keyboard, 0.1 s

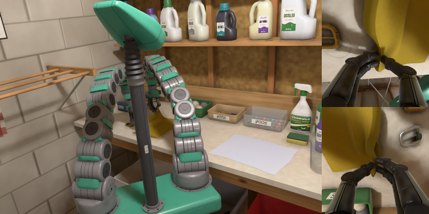R -103 620 1694, 0 100 0, -78 0 62, 0, tips 0 -10 147, 12 7 147, -12 6 147. L -213 661 1547, 10 99 -8, 78 -13 -61, 2, tips 0 19 145, 12 0 144, -12 1 144. Camera 701, -3 34 94, 99 10 0

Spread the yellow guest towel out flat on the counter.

R> d6 r3 s4 L> d4 r12 s3 i2 x2
